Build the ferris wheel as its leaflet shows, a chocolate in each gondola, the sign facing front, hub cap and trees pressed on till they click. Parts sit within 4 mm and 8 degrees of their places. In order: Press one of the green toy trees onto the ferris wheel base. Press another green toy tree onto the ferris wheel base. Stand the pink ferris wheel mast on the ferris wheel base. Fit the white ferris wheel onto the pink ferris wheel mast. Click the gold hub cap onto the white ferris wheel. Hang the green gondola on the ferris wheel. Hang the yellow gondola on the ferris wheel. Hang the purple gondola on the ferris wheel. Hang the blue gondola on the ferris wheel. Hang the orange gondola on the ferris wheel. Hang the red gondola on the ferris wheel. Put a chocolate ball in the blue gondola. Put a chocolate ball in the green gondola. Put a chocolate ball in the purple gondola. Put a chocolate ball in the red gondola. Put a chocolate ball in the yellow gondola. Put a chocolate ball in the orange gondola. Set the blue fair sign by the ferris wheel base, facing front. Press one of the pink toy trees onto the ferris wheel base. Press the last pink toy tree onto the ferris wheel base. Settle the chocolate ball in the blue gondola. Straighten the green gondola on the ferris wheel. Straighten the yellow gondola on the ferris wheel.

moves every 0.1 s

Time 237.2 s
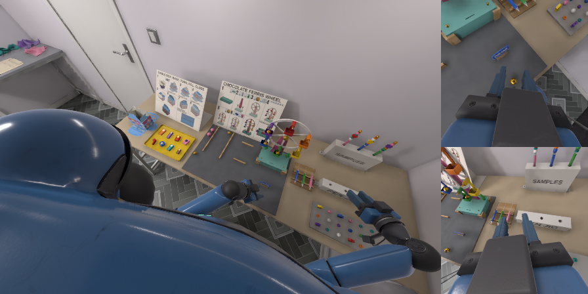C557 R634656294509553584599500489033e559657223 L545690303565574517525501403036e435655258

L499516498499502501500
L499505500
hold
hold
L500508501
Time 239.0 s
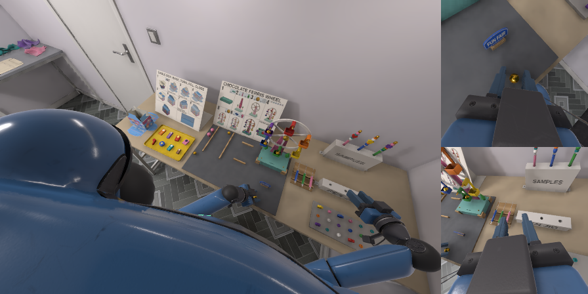C557 R634656294509553584599500489033e559657223 L545704303565575516523500403030e435655258

hold
hold
L500498500
L500494500
L500489499500500499495
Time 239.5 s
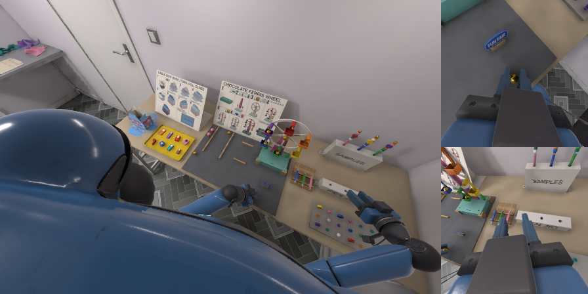C557 R634656294509553584599500489033e559657223 L545702303565574516523500403020e435655258

L500482499
L500479499
L500486499
hold
hold
hold
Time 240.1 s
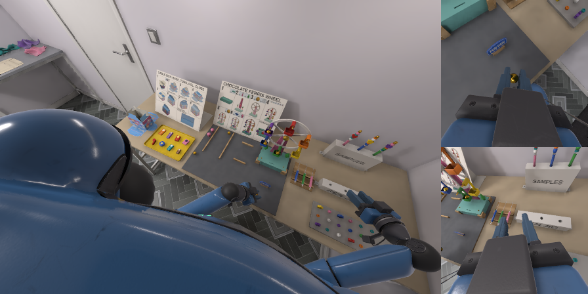C557 R634656294509553584599500489033e559657223 L545695302565574516523500403020e435654258

L508482513501493499500
L515464526502486498500
L517458531502484498500
L517458531502484497500
L517458529502484497500
